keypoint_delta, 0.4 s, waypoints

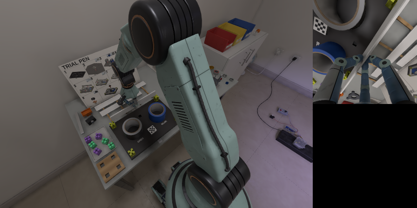R -134 598 448, 3 100 -1, -63 3 78, 2, tips 0 -13 146, 5 4 146, -6 4 146. Base. Camera 710, 0 80 60, 100 0 0

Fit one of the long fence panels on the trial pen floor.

R500512499503500499497500506t500517490i484486487m515487488 B500500500
